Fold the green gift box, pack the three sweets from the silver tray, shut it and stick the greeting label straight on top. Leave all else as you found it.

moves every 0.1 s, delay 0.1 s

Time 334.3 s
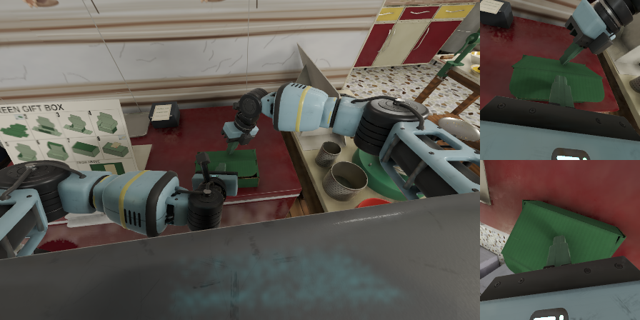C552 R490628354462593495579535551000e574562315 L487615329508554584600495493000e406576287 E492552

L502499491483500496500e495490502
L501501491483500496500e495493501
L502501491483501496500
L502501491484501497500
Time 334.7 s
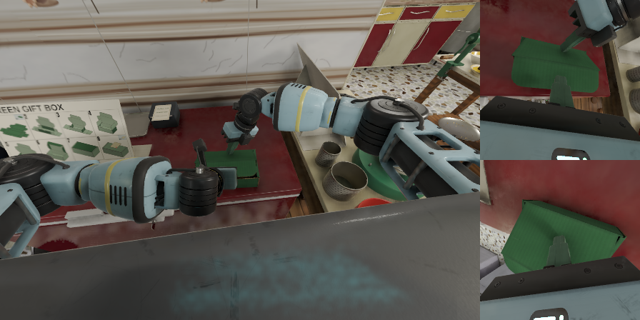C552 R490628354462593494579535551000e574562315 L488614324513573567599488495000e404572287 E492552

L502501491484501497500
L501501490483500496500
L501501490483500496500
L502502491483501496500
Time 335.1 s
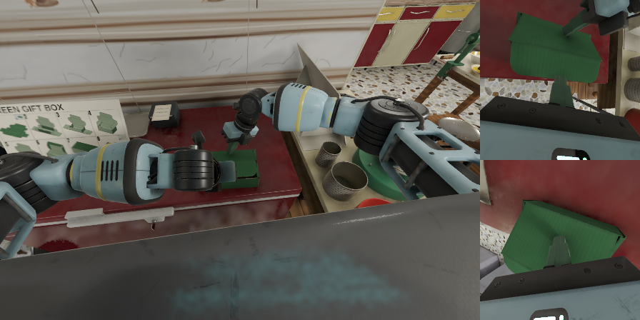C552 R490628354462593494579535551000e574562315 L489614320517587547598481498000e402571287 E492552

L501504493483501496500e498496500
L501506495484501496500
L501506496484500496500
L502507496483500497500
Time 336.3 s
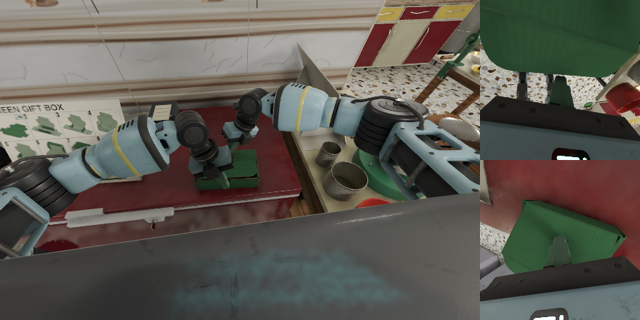C552 R490628354462593494579535551000e574562315 L490624316532593484594469513000e406576286 E492552

L500501500499500500500
hold
hold
L499501505
L499502509
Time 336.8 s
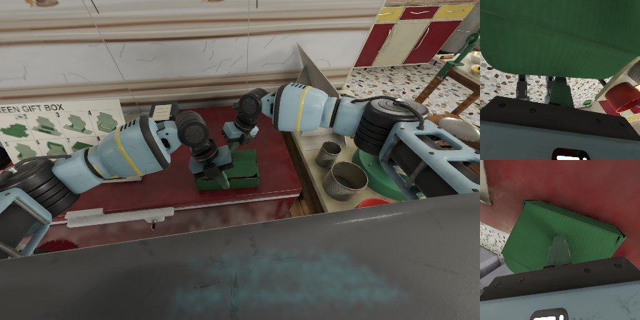C552 R490628354462593494579535551000e574562315 L490624317532593483594470513000e406576287 E492552

L500503507501500500500
L501504503502500500500
L501504502502500500500
L501505502502500500500
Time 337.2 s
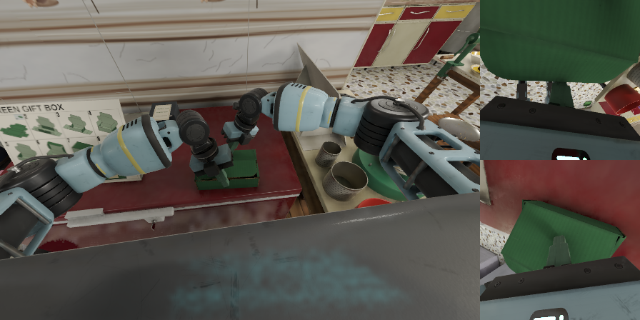C552 R491628354463593495579535551000e574562315 L490625319532593484594470512000e407577287 E492552

L501506502502500500500
L501506503502500500500
L501506503502500500500
L501506504502500500500
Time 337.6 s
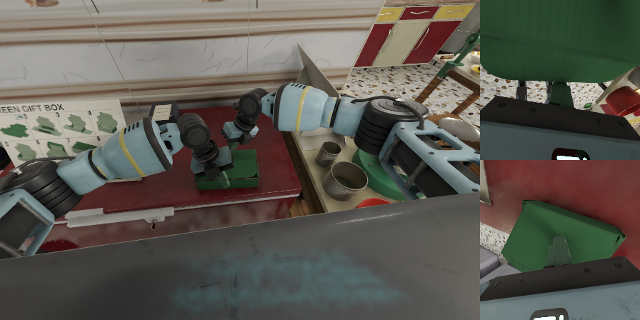C552 R490628354463593495579535551000e574562315 L490628320532594487595469511000e407578286 E492552

L501506504503500500500
L501505505503500501500
L501504505503500501500
L501504505504500501500
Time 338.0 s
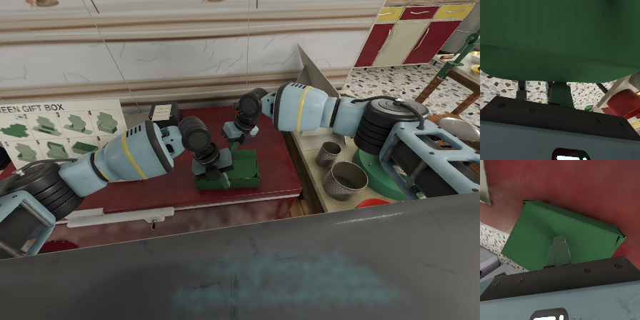C552 R491628354463593495579535551000e574562315 L490630321531595490595470510000e407578286 E492552

L501504506505500502500
L501503506505500502500
L501503506504500502500e502495502
L501503506504500502500
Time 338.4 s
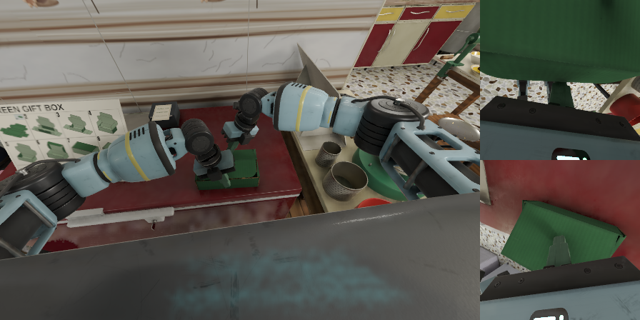C552 R491627354462593495579535551000e574562315 L490632323528596496596472508000e408578287 E492552

L501502507504500501500
L500503506504500501500
hold
hold
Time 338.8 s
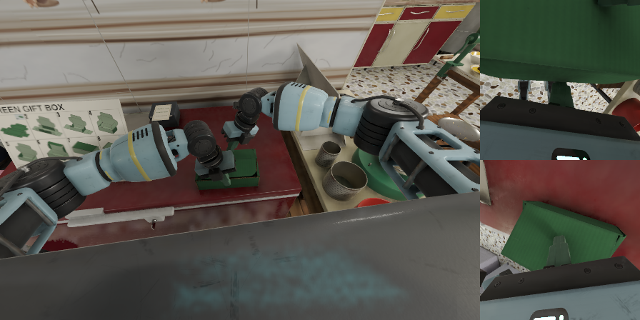C552 R490627355462593495579535551000e574562315 L490633325526597500596474507000e408577287 E492552

hold
L502499503500500500500
L503499505
L502500507502500500500
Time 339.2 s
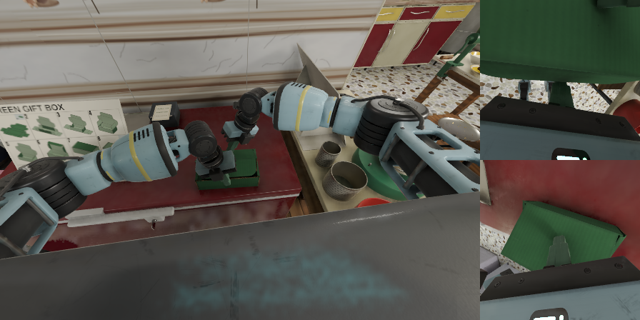C552 R491627355462593495579535551000e574562315 L491634325526597500596474507000e409577288 E492552

L501501508504500501500
L501501508504500501500
L501501508505500501500
L501500508505500502500
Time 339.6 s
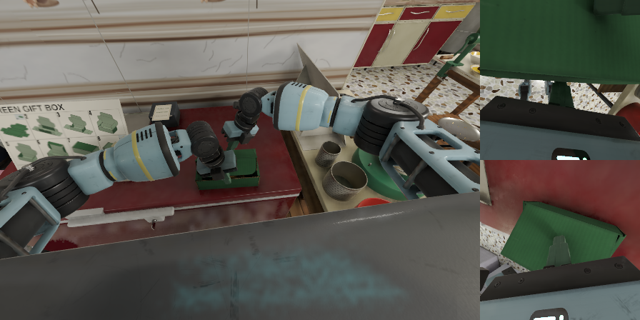C552 R491627355462593495579535551000e574562315 L490635328524597505597476506000e410577288 E492552

L501500507505500502500
L501500507504500502500
L501500507504500501500
L500499507504500501500
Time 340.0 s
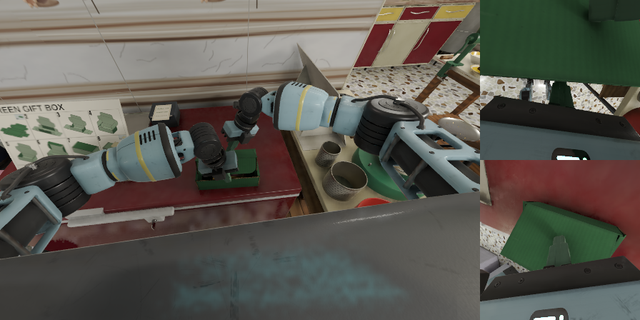C552 R491627355462592495579535551000e574562315 L491635330521597510598478505000e411577288 E492552

L500499506503500501500
L500498505
L501498504502500500500
hold
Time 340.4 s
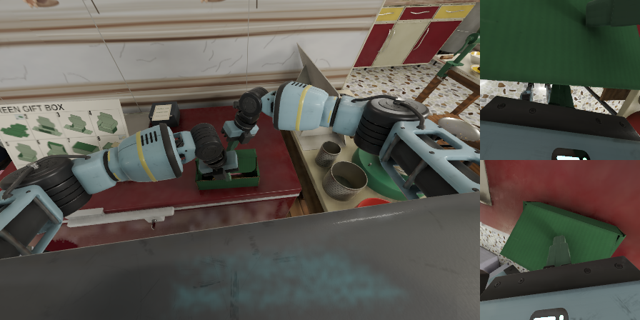C552 R490627355462592495579535551000e574562315 L490636331520597513598480504000e411577289 E492552

L501498503
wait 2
R499505497
R499506496
R499507495
R499508495
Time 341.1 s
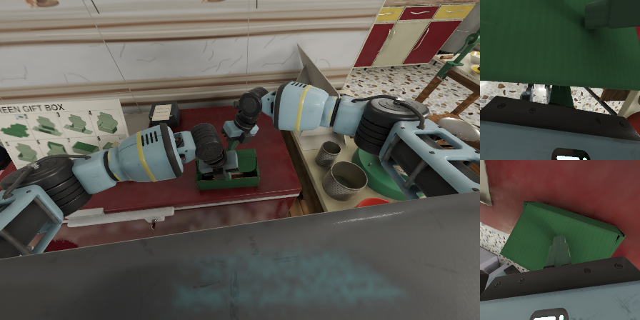C552 R490627355462592496579535551000e574562315 L491636331520597513598480504000e411577289 E492552

R499509494
R499509494
R499510494
R499510494
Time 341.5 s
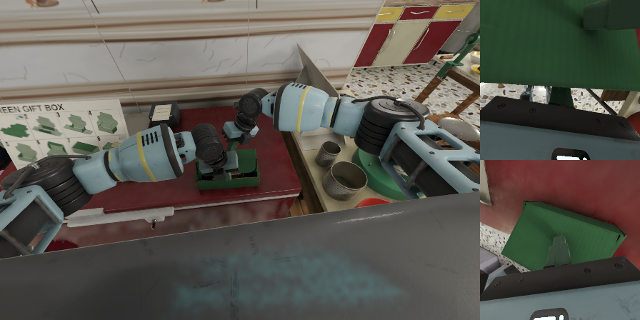C552 R490628354462592495579535551000e574562315 L491636331520597513598479504000e411577289 E492552

R499510495
R499510495
R499510495
R499509496
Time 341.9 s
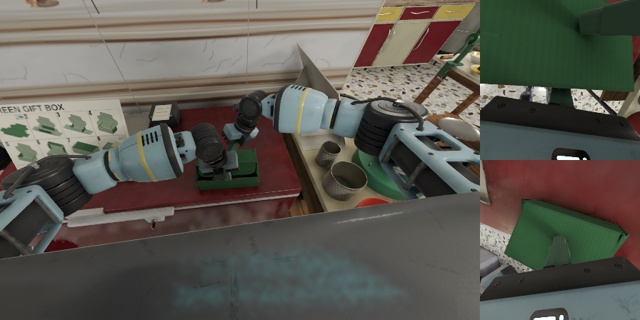C552 R491630353462593495579535551000e574563315 L491636331520597513598479504000e411577289 E492552

R499507497
R499505498
R500505498e499499501
R500506498
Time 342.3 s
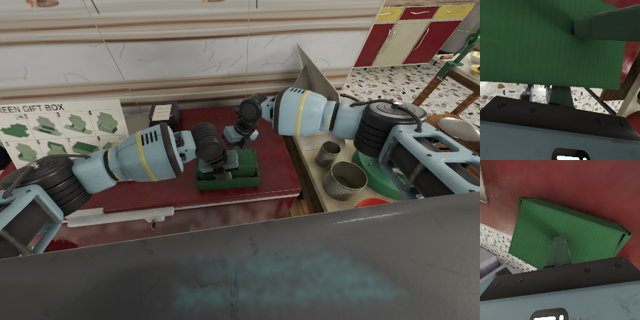C552 R491631353462593495579535551000e574563315 L491635331520597513598479504000e411577289 E492552

hold
R499505498
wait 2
L499499500
L500499498
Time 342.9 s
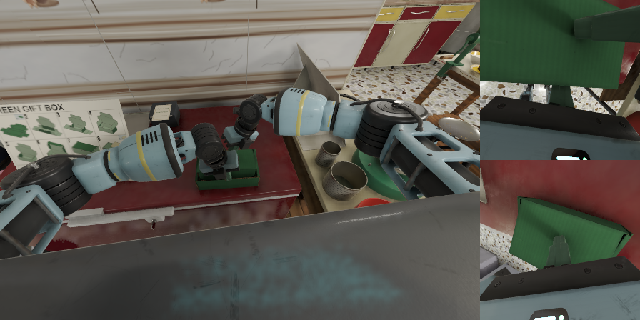C552 R491631353462593495579535551000e574563315 L491635331520597513598479504000e411577289 E492552

R499505498 L500499496
R499504499 L500499494
R499505498 L500499493
R499505498 L499499492
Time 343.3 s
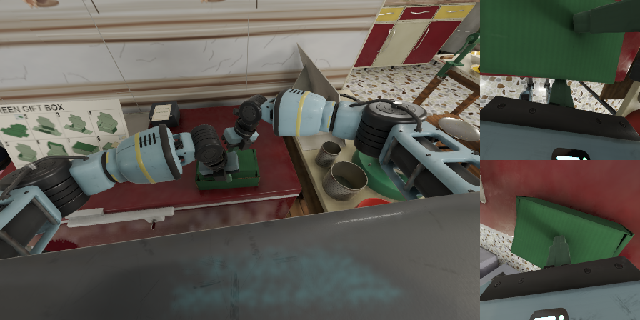C552 R491632352463593495579535551000e574563315 L491634328520597514598479504000e410577288 E492552

R499507498 L499499492
R500506498 L498498492
R500505498 L497496493
R500505498 L495494495
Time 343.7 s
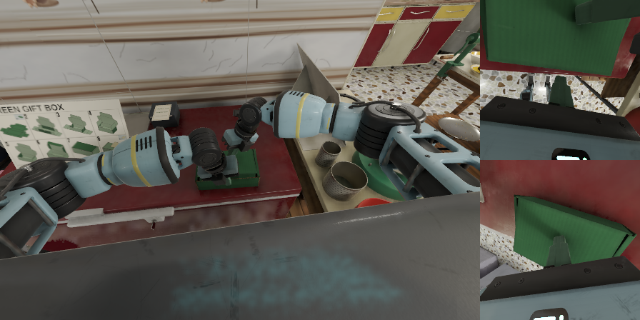C552 R491633352462593495579535551000e575564315 L490633325520597514598479504000e408577287 E492552

R500506498 L493492496
R500505498 L493491497
R500506498 L493490498
R500506498 L493491498
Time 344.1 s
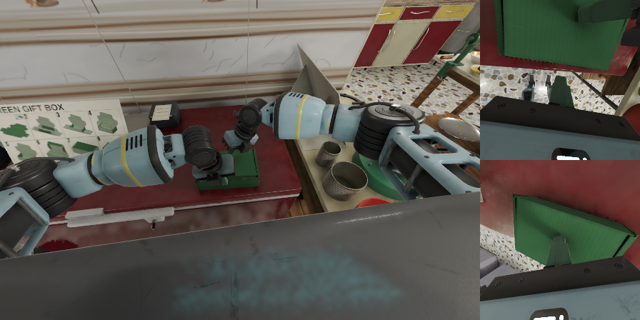C552 R491635351462592495579535551000e575565315 L487629324520597514598479504000e405575287 E492552

R500505499 L493491497e493492500
R500505499 L493492497
R500506499 L493492498
R499506500 L494493498
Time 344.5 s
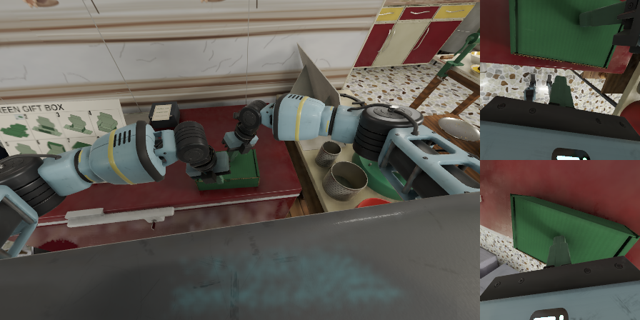C552 R491636351462592495579535551000e574566314 L484626322520597514598479504000e401573286 E492552

L495495498
R500505499 L496497499
hold
hold
